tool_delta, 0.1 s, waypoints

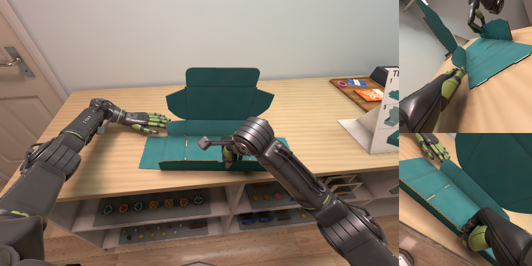R 91 477 327, 1 99 -13, -10 13 99, 0, tips 16 38 124, 21 51 126, 5 51 125, -12 48 121, -27 48 109. L -209 557 520, 35 94 3, -93 35 -9, 30, tips 55 -103 75, 27 -144 96, 5 -153 102, -17 -145 97, -40 -123 85. Base. Head 12 46. Camera 1382, 0 72 69, 100 0 0

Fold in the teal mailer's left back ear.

R500499502500500500500t503533483i498480490m500497498r500497499l500500500 L503489505500499499499t500500500i500501502m500500500r500501500 B500500500 E496498
